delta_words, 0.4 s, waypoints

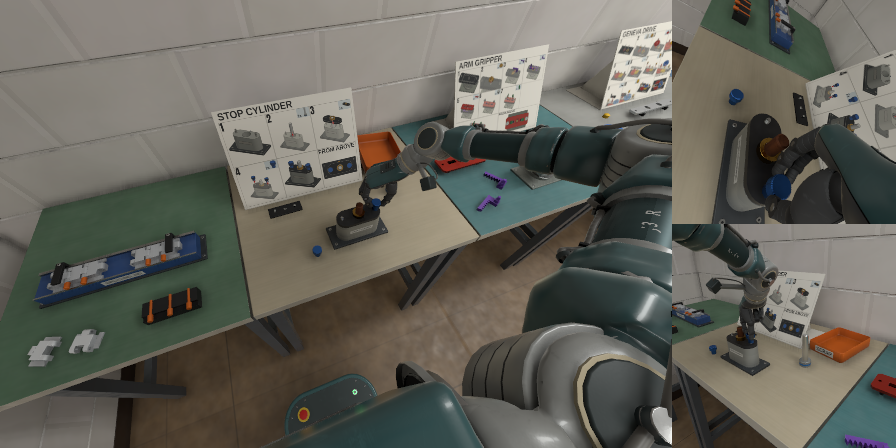R 112 545 457, 1 100 0, -99 1 10, 18, tips 16 30 124, 24 64 125, 6 63 125, -10 42 56, -22 42 51. Base. Head -20 55. Camera 668, 0 82 57, 100 0 0

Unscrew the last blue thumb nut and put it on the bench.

R left 1 down 1 away 2 tipnear 1 ccw 49 close 15t497515495i499493498m500493497r500500500l500500500 B500500500
